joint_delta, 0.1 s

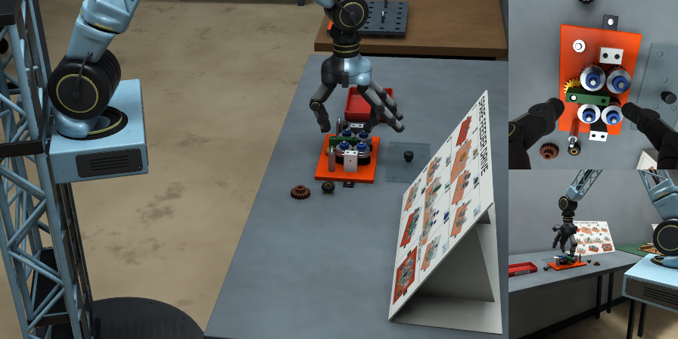R joints 13 24 11 115 -8 40 20, 641 -44 95, 2 -1 -100, 96 -30 2, 74, tips 0 -50 176, 30 117 163, 0 48 178, -30 119 162. Torso joints 471. Camera 207 -1664 949, 11 86 -50, 99 -15 -5

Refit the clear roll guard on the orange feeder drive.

R539516540454482536345499t500499500i500506495m500500500r500505496
